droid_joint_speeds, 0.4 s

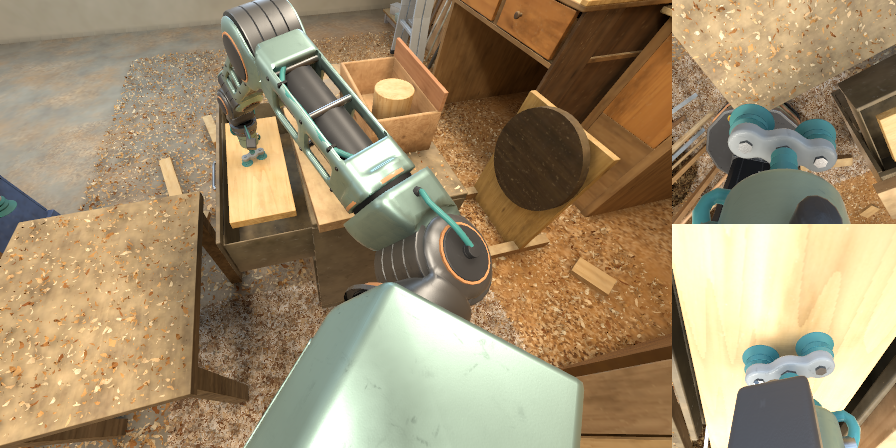R joints 117 19 -14 69 -6 -45 2, 625 -483 664, 1 -1 -100, -35 -93 0, 0. L joints 138 -16 26 60 23 -74 7, 615 -4 924, 0 0 -100, 0 -100 0, 40. Torso joints 441. Camera 88 -63 1231, 30 -49 -82, -86 -52 0

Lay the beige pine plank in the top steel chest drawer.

[-0.52, 0.09, 0.14, -0.26, -0.04, 0.23, 0.01, 1.00, 0.00, 0.00, 0.00, 0.00, 0.00, 0.00, 0.00, 0.00, 0.000]
